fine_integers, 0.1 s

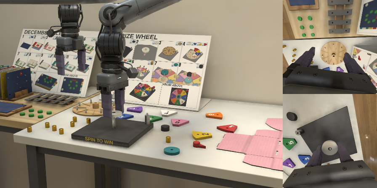R 270 0 73, 0 0 -100, -98 20 0, 49. L 460 270 151, 0 0 -100, 97 -23 0, 94. Base. Camera -765 -542 421, 89 39 -24, 40 -92 -1
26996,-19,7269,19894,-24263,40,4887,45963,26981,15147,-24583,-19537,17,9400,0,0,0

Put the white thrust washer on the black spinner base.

26996,-21,6469,19898,-24278,29,3887,45969,27011,15167,-24583,-19537,15,9400,-11,5,0
